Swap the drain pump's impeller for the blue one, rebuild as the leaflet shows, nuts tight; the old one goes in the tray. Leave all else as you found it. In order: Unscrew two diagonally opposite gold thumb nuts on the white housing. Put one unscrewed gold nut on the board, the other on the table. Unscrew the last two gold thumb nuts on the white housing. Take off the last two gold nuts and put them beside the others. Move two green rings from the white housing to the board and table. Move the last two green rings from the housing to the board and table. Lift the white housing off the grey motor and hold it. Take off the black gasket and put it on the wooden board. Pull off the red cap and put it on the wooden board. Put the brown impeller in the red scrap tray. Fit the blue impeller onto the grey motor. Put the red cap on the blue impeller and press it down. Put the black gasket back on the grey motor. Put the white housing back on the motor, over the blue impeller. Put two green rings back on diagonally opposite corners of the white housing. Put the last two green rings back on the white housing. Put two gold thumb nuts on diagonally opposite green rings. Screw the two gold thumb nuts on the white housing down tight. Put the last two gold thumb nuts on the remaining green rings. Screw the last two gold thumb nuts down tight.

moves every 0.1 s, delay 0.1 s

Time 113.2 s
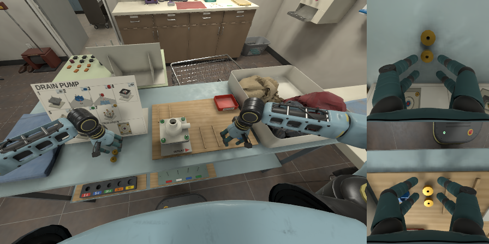C555 R555631313499600500401499485037t519473631i519526631m481527631r481473631e616556271 L412637306501600500401500484036t519526631i519473631m481474631r481526631e375564242 E491554

Rt500470500i500534499m500534499r500466499
Rt500474497i500528497m500528497r500472497
hold
hold
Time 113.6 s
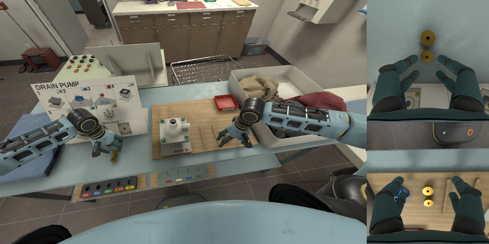C555 R555631313499600500401499485101t519441633i519559633m481558633r481441633e616556271 L412637306501600500401500484036t519526631i519473631m481474631r481526631e375564242 E491554

hold
Rt500499500m500501500
Lt500503501i500497501m500497501r500504502
Lt500515503i500486503m500485503r500515504
Lt500528502i500472502m500471502r500528502
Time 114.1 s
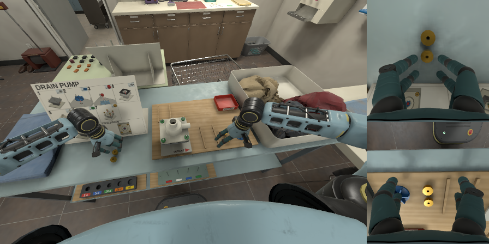C555 R555631313499600500401499485112t519434631i519566631m481566631r481434631e616556271 L412637306501600500401500484039t519528632i519472632m481473632r481528632e375564242 E491554

Lt500531499i500466499m500465499r500534499
Lt500526497i500472497m500472497r500528497
hold
Lm500493498
